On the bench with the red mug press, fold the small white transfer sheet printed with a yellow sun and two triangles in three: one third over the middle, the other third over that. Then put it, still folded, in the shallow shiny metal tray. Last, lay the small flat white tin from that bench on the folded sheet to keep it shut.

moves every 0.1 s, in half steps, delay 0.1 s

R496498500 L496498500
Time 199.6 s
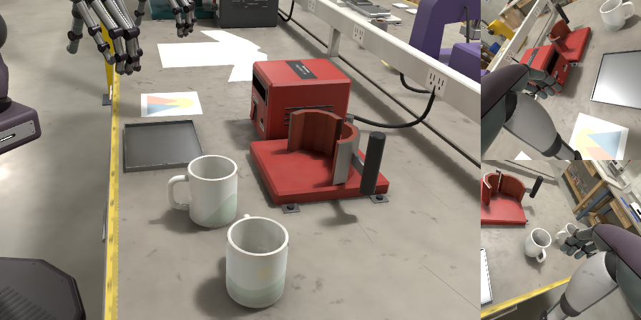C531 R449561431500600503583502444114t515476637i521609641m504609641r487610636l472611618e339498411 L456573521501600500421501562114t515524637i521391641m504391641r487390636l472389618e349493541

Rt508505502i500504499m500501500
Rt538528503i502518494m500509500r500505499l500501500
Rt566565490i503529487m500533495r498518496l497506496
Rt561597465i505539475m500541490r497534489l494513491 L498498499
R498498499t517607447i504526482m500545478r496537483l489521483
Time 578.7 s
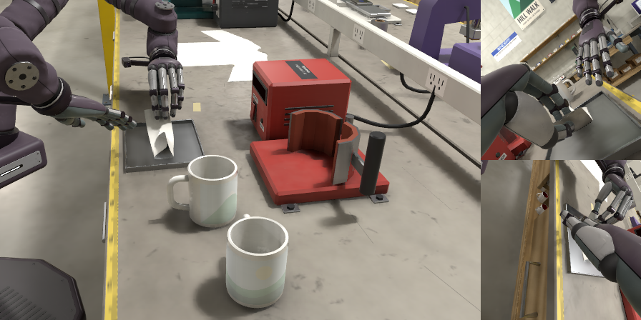C531 R431615435515599492527503596032t561618583i527659609m504671616r482662611l459636596e340544371 L460613486512573432497568573000t516468640i522454641m504454641r488458636l473455621e384560588

hold
hold
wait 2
R501496503
R504496505
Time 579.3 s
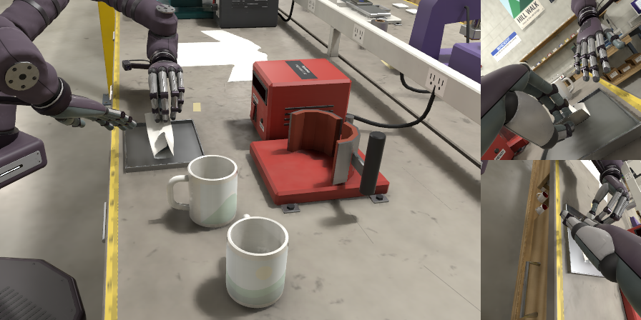C531 R431615435515599492527503596032t561618583i527659609m504671616r482662611l459636596e340544371 L460614486512573432497568573000t516468640i522454641m504454641r488458636l473455621e384561589

R511494508
R517496511503500499500
R522494514e523514503
R527494517504502497500
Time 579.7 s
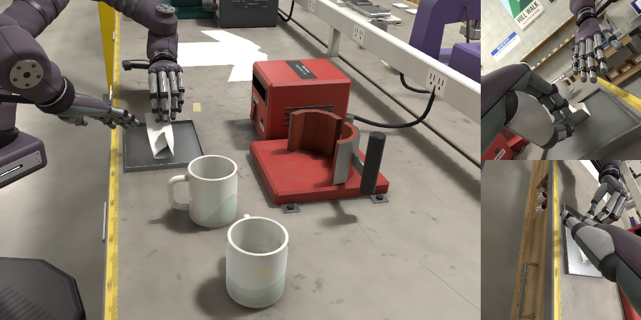C531 R434615436515599493527503596032t561618583i527659609m504671616r482662611l459636596e343545372 L460614486512573432497568573000t516468640i522454641m504454641r488458636l473455621e384561589

R533494519
R534494522
R536496521
R537498520
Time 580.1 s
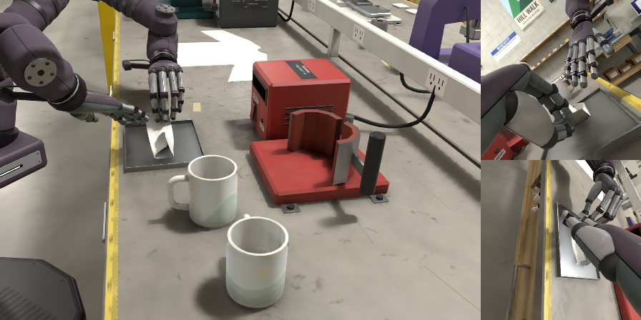C531 R439614439516599494528502596032t561618583i527659609m504671616r482662611l459636596e348546373 L460614486512573432497568573000t516468640i522454641m504454641r488458636l473455621e384561589

R538500518
R538502518
R536504517
R535504516
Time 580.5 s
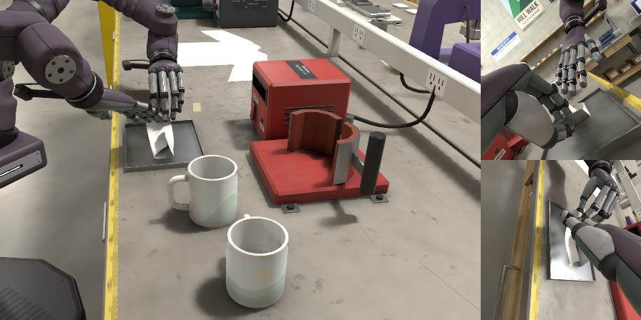C531 R445615442516599494528501596032t561618583i527659609m504671616r482662611l459636596e353549376 L460614486512573432497568573000t516468640i522454641m504454641r488458636l473455621e384560589

R534508513
R532514512
R528520508
R521528507
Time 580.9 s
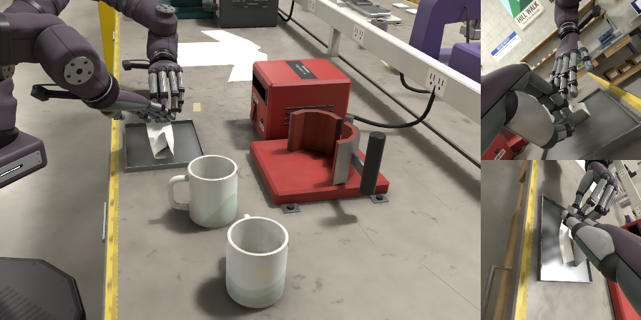C531 R450616444515599494528501596032t561618583i527659609m504671616r482662611l459636596e358551379 L460614486512573432497568573000t516468640i522454641m504454641r488458636l473455621e384560589

R515532501
R508536497
R505534496
R501530494
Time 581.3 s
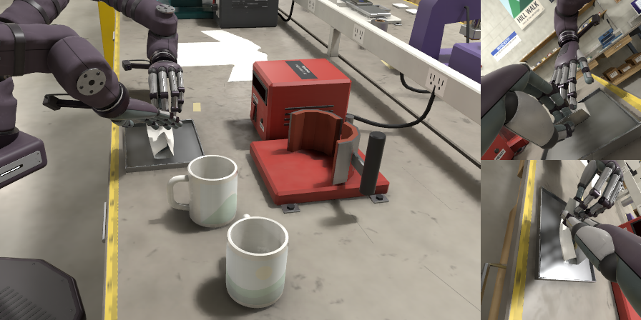C531 R453621444516599494528501596032t561618583i527659609m504671616r482662611l459636596e361554379 L460614486512573432497568573000t516468640i522454641m504454641r488458636l473455621e384560589

R498524495
R496518495
R495512497
hold
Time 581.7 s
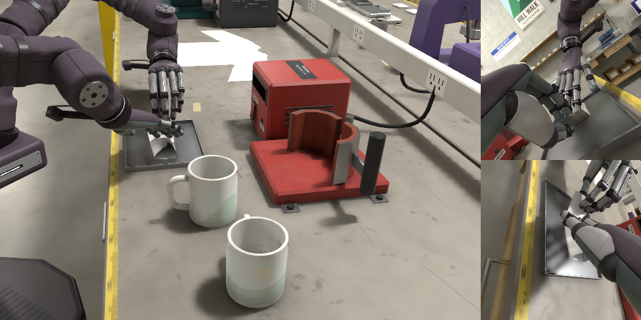C531 R453625444516599494528501596032t561618583i527659609m504671616r482662611l459636596e361555379 L460614486512573432497568573000t516468640i522454641m504454641r488458636l473455621e384560589

Ri500500501
hold
hold
hold
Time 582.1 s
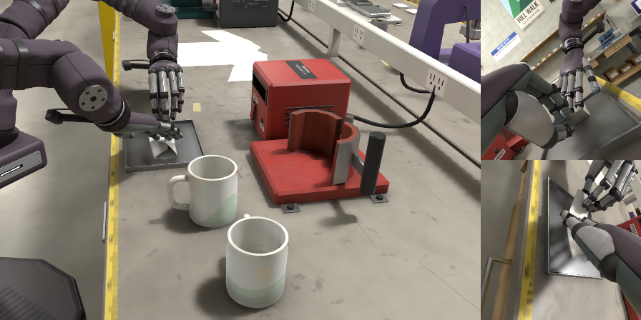C531 R453626444516599494528501596032t561618583i527660610m504671616r482662611l459636596e361555379 L460614486512573432497568573000t516468640i522454641m504454641r488458636l473455621e384561589

hold
R497498496
R497498494
R497500492
R499500488e500512491
R498502486
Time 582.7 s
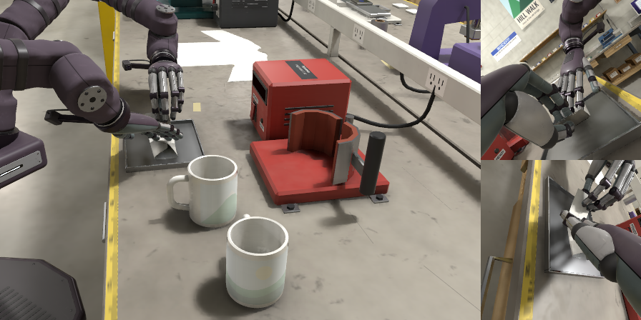C531 R453626443516599494528501596032t561618583i527660610m504671616r482662611l459636596e361556378 L460614486512573432497568573000t516468640i522454641m504454641r488458636l473455621e384561589

R499502484
R498502483
R499500484
R500500482500500500500
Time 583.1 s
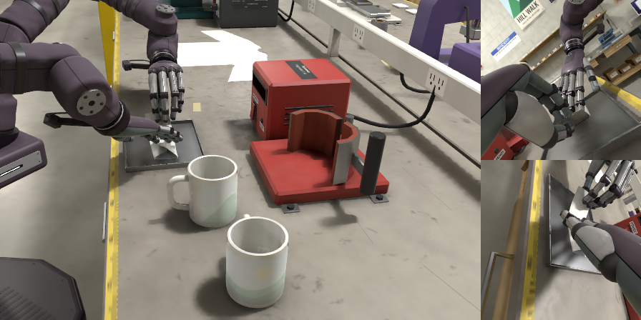C531 R453626441516599494528501596033t561618583i527659610m505672615r482662611l459636596e360557376 L460614486512573432497568573000t515468640i522454641m504454641r488458636l473455621e384561589

R500498482m499498502
R500498482
R499498484m500498502
R499500484m500499502
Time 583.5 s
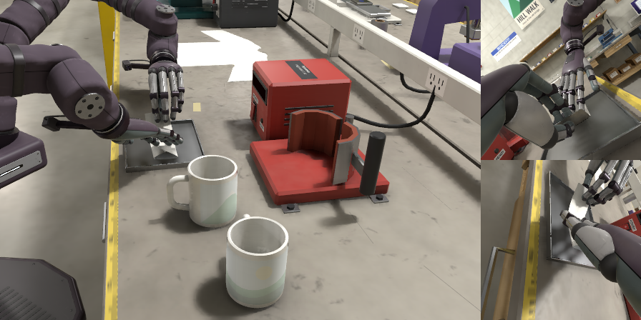C531 R454626438516599494528501596032t561618583i527659610m504671616r482662611l459636596e360558376 L460614486512573432497568573000t516468640i522454641m504454641r488458636l473455621e384561589

R499500484
R499500484
R501500485m501499501
R502500483
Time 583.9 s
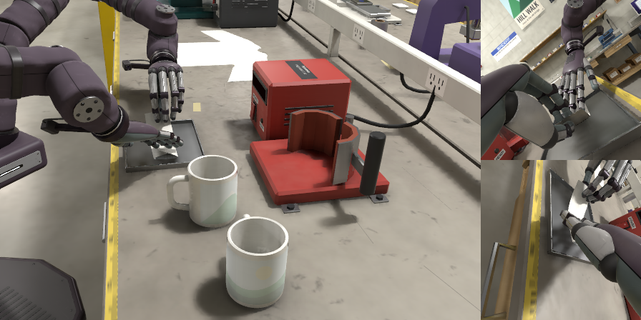C531 R454627436516599494528501596032t561618583i527659610m504670617r482662611l459636596e360558375 L460614486512573432497568573000t516468640i522454641m504454641r488458636l473455621e384561589

R502500483
R502500483
R502498483
R503498481
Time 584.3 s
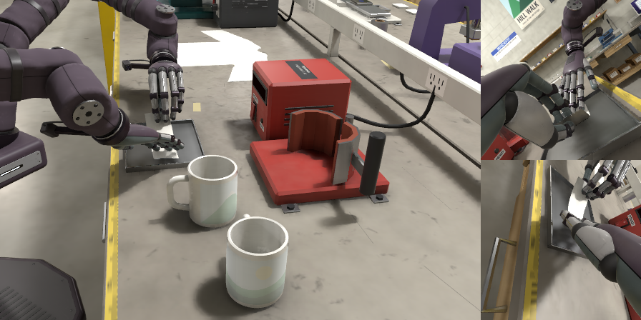C531 R455627433516599494528501596032t561618583i527659610m505671617r482662611l459636596e359559374 L460614486512573432497568573000t516468640i522454641m504454641r488458636l473455621e384561589

R503498481
R500498482
R498498486m499500500
R499498488
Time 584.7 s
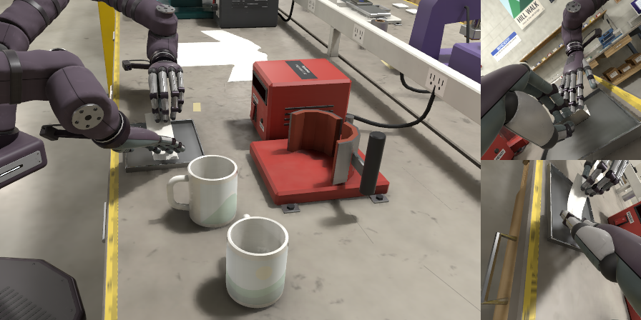C531 R455627431516599494528501596032t561618583i527659610m505670617r482662611l459636596e359560373 L460614486512573432497568573000t516468640i522454641m504454641r488458636l473455621e384561589

hold
hold
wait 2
R497498496
R497498492
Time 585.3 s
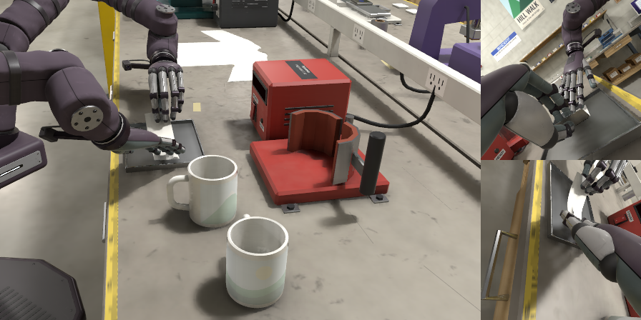C531 R455627430516599494528501596032t561618583i527659610m504670617r482662611l459636596e359560373 L460614486512573432497568573000t516468640i522454641m504454641r488458636l473455621e384561589

R499498488
R500496487
hold
hold
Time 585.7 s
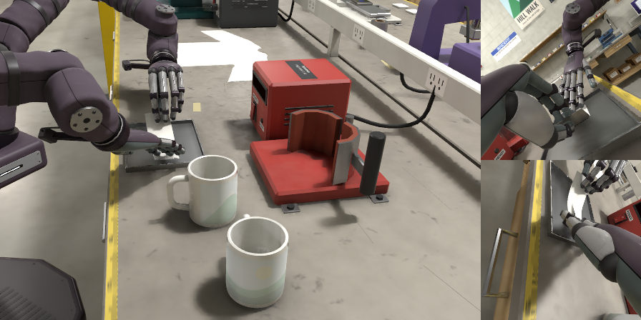C531 R456627428516599494528501596032t561618583i527659610m504670617r482662611l459636596e359560373 L460614486512573432497568573000t516468640i522454641m504454641r488458636l473455621e384561589

hold
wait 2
R498502499
R498504499
R498506499
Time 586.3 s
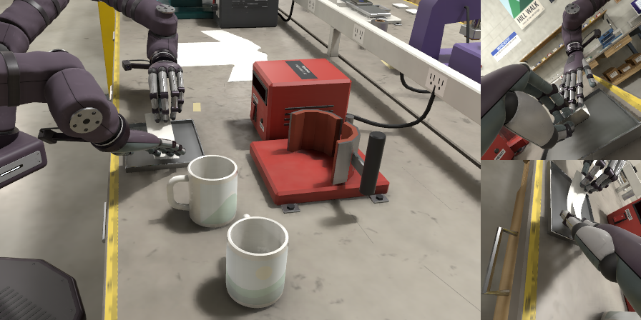C531 R456627428516599494528501596032t561618583i527659610m504670617r482662611l459636596e359561373 L460614486512573432497568573000t516468640i522454641m504454641r488458636l473455621e384561589

R497508501
R496508500m501500500
R496508500
hold
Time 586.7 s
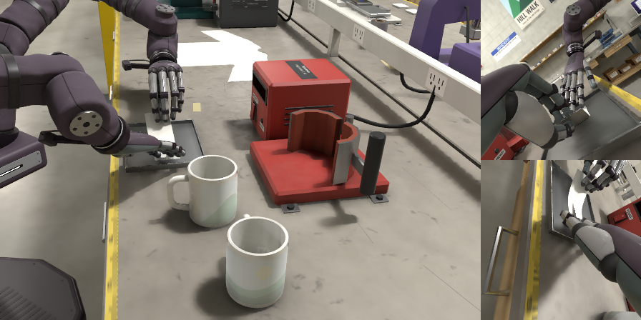C531 R456628428516599495528500596033t561618583i527660610m503672615r482662611l459636596e359561372 L460614486512573432497568573000t516468640i522454641m504454641r488458636l473455621e384561589

Rm502498502
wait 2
R497504501m502497503 Lt500489497i499506498m500503499r500499500l500499500
Rm503497504 Lt500495498i499499499m500498499r500493501l499494500
Lt500501500i499492500m500492500r500491499l500488500
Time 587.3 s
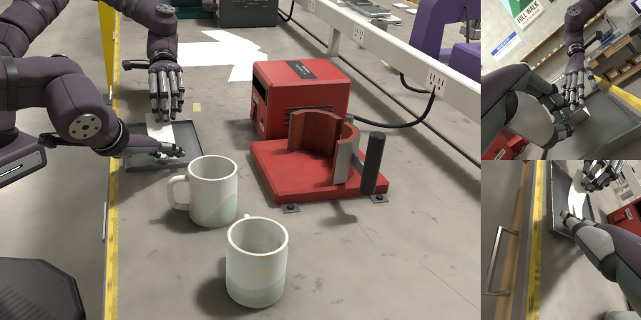C531 R456628428516599496528500596033t561618583i527660609m503672614r482662611l459636596e359562372 L460614486512573432497568573000t515468640i521454641m504453641r487456636l472453621e384561589

Ri499499501 Lt500504500i500490500m500491500r501492499l500491500
R497504501m503496505 Li500491500m500492500r500491500l500492500
Li500496500m500497500l500496500
R498506499m503495505 Li500499500
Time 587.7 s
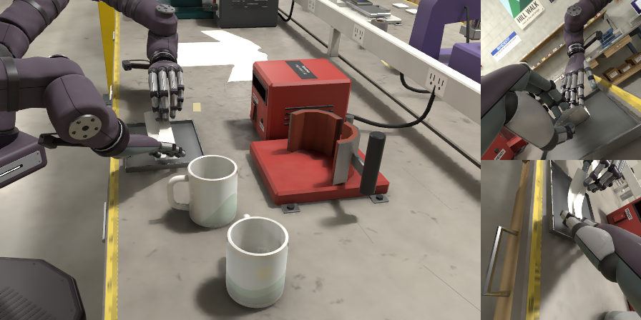C531 R456628428517599496528499596033t561618583i527660610m504672615r482662611l459636596e359562372 L460614486512573432497568573014t515472640i521443640m504444640r488444636l472441621e384561589

Ri499499501 Li500501500
Rm503494506
hold
R496504498i500498501m503494507 L497498501
L497496505
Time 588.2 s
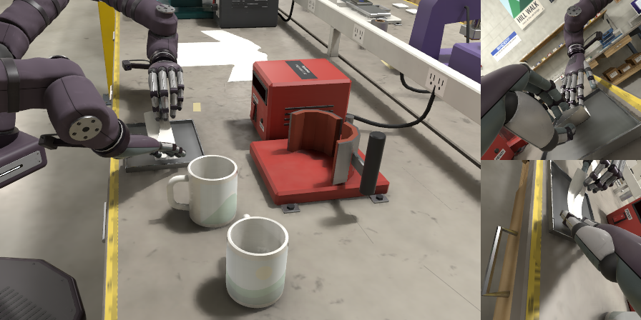C531 R456628428517599496528499596033t561618583i527660609m504672614r482662611l459636596e359562372 L460614486512573432497568573013t515473640i521444640m504444640r488443636l472441621e384561589

L494496511502500501500
Ri500499502m503493508 L494494515
R496506500i500499502 L493492521
L493490526504500500500
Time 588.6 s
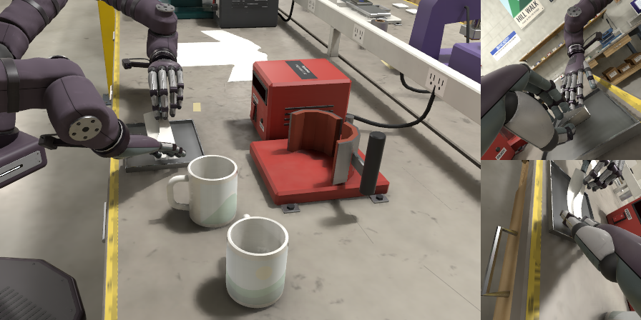C531 R456628428517599497528499596032t561618583i527659610m504672615r482662611l459636596e359562372 L460613488512573433497568573013t515473640i521444640m504444640r488443636l472441621e382560589

Ri500499501m503492508 L491488529506500501500
R496506498 L493486530508500502500
Ri500500501m503492508 L492486532508498502500
L493484530509498500500
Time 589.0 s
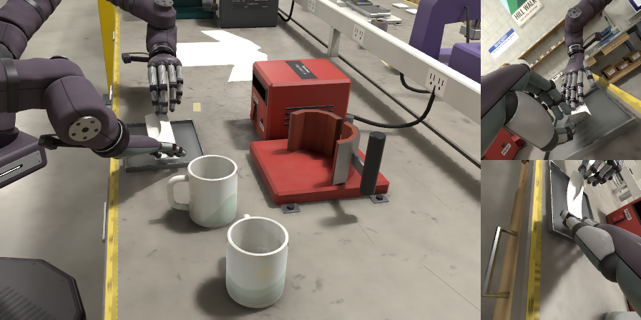C531 R456628428517599497528498596032t561618583i527659610m504671615r482662611l459636596e359562372 L459612493511576435497565576013t515472640i521444640m504444640r488443636l472441621e379556588

Rm503492509 L493484530511498501500
L494480529511496501500
L495476527512496502500
L495474527512496502500
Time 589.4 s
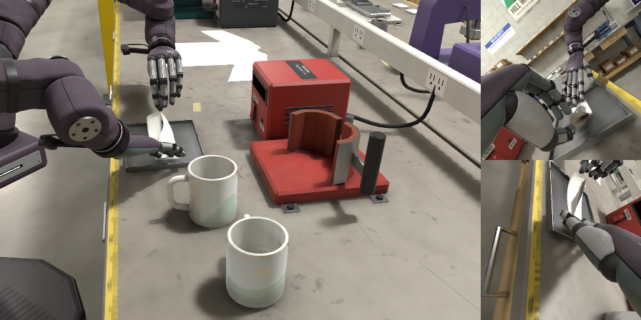C531 R456628428517599497528498596032t561618583i527659610m504672615r482662611l459636596e359562372 L459610498512579440495561579013t515473640i521444640m504444640r488443636l472441621e375551586

Rm503491509 L496474525512494502500e476452472
Ri500499500 L496474525512494502500
Rm503491510 L498474526512492504500
L497472523513492505500
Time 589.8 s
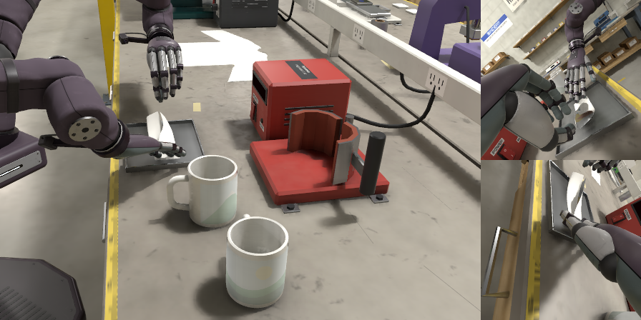C531 R456628428517599497528498596032t561618583i527659610m505671615r482662611l459636596e359562372 L458606501513582445492556582013t515472640i521444640m504444640r488443636l472441621e372545583

Rm502491510 L498474521513492505500
Ri500501500 L498474517514492503500
L500478513512492502500
L500482509
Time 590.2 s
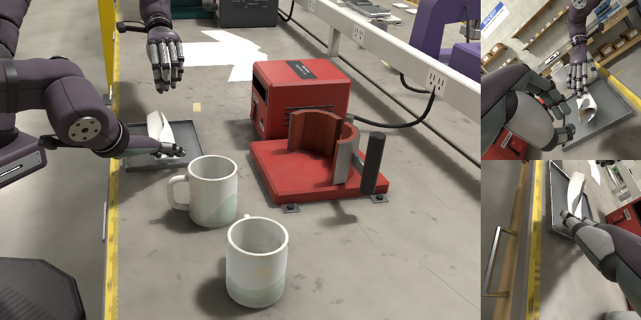C531 R456628428517598497528498596032t561618583i527660610m505671616r482662611l459636596e359562371 L458602505513587452487549586013t515472640i521444640m504444640r488443636l472441621e367537578

Rm502490510 L499486506506494501500
hold
hold
hold
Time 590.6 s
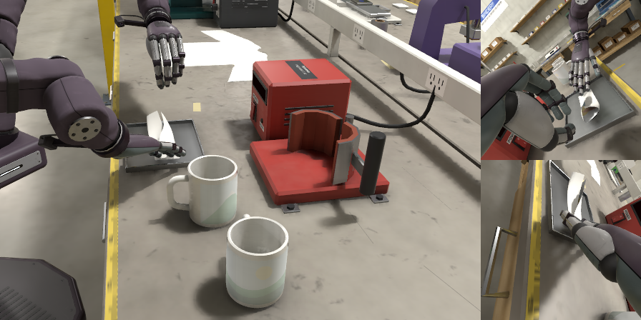C531 R456628428517598497528498596032t561618583i527659610m504671616r482662611l459636596e359562371 L459601506514588455484547587013t515472640i521444640m504444640r488443636l472441621e366535576

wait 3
L497498501
hold
L497496501
hold
Rm501490510
hold
hold
L502496505502496501500t500512500i500488500m500488500r500489500l500488500
L511492513504492502500t500524500i500481500m500482500r500478500l500479500
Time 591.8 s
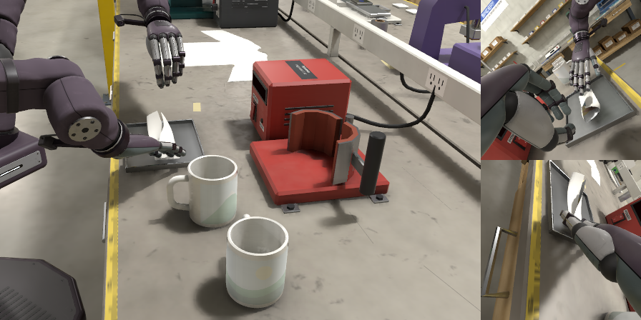C531 R456628428517598497528498596032t561618583i527659610m504671616r482662611l459636596e359562371 L459601506514588455484547587014t515473640i521444640m504444640r488443636l472440621e366535576

L523488525506486505500t500532500i500473501m500469500r500472501l500468500
L534484538508480506500t500525500i500470500m500476501r500472500l500474501
Rm502490510 L546480554510472507500t500517499i500479500m500482500r500481499l500483499
L555476563511466508500m500490499r500490499l500493499
